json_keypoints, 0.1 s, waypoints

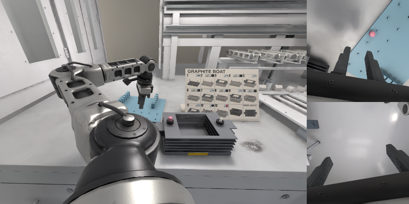R 160 -554 1023, 0 0 -100, 0 100 0, 110. L 124 648 949, -16 13 -98, -2 99 13, 31. Base. Head 77 28. Camera 61 89 1258, 20 86 -47, 97 -23 0
{"right": {"points": [160.3, -554.1, 1142.9, 160.2, -619.0, 1022.9, 160.2, -489.0, 1022.9]}, "left": {"points": [143.8, 633.0, 1066.8, 123.7, 673.2, 952.7, 124.8, 622.9, 946.0]}, "base": [0.0, 0.0, 0.000], "head": [1.340, 0.486]}

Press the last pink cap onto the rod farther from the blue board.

{"right": {"points": [159.2, -553.4, 1143.5, 159.2, -618.4, 1023.5, 159.2, -488.4, 1023.5]}, "left": {"points": [141.0, 642.8, 1061.2, 120.8, 687.7, 948.8, 111.2, 638.2, 942.3]}, "base": [-0.1, 0.0, 0.000], "head": [1.338, 0.486]}
